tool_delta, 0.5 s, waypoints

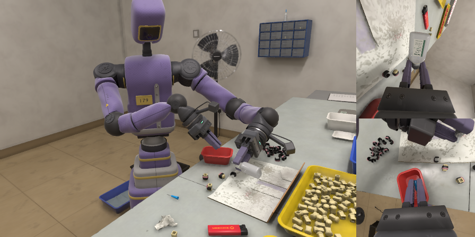R 107 319 726, 67 71 -21, -45 16 -88, 6. L 149 323 600, -60 50 -62, -37 -87 -33, 16. Camera 1139, -1 30 95, 100 4 0

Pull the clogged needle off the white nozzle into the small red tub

R491479500496489479494 L500500500501500501484
